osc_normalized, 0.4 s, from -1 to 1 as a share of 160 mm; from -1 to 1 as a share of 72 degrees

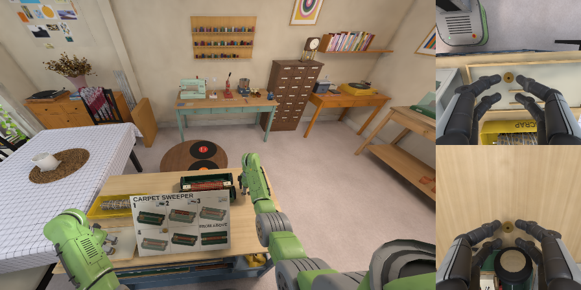R 588 -214 929, 0 0 -100, -100 -1 0, 23, tips 19 -20 146, 18 19 147, -18 19 147, -18 -19 147. L 349 458 955, 0 0 -100, 8 100 0, 24, tips 19 20 147, 18 -20 147, -18 -20 147, -18 20 147. Base. Camera 117 -7 1703, 76 -7 -65, -9 -100 0

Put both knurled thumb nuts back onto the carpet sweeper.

[0.008, -0.003, -0.021, 0.000, 0.000, 0.000, 0.63, 0.000, 0.000, 0.000, 0.000, 0.000, 0.000, 0.000, 0.000, 0.000, 0.000, 0.000, 0.000, -0.002, -0.002, -0.088, -0.003, 0.000, 0.037, 0.62, 0.000, 0.000, 0.000, 0.000, 0.000, 0.000, 0.000, 0.000, 0.000, 0.000, 0.000, 0.000, 0.000, 0.000, 0.000]
